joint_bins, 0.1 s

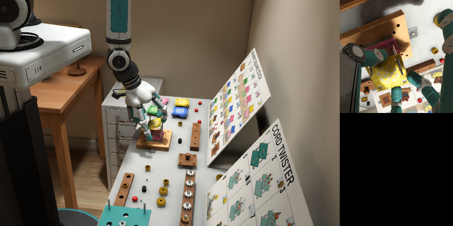R joints -35 41 142 4 -29 0, 382 215 81, 38 22 -90, 78 46 43, 48, tips 0 -34 146, 89 -29 145, 15 20 146, -21 30 146, -89 -29 145. Torso joints 807. Base. Camera 748 -686 658, -28 82 -49, 94 34 3

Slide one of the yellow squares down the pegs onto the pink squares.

128 126 126 128 136 127 54 128 128 128 128 128 128 128 128 128 128 128 128 128 128 128 128 128 128 128
